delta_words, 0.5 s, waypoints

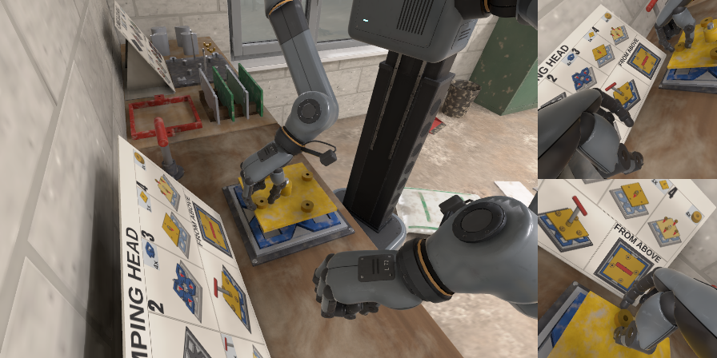R -6 464 452, -1 100 0, -96 -1 -28, 15, tips 16 25 123, 25 67 125, 6 45 64, -14 43 57. L 117 410 201, 0 100 0, 97 0 -23, 24, tips 17 -19 124, 26 -74 125, 6 -44 75, -13 -41 66. Camera 1324, 2 66 75, 100 -2 0

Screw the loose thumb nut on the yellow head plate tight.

R left 2 down 1 near 2 ccw 56 tipright 1 open 4t501498500i501503500m500500510r500498509 L left 1 up 1 away 1 tipaway 0 open 1t500500500i500500500m500500500r500500500
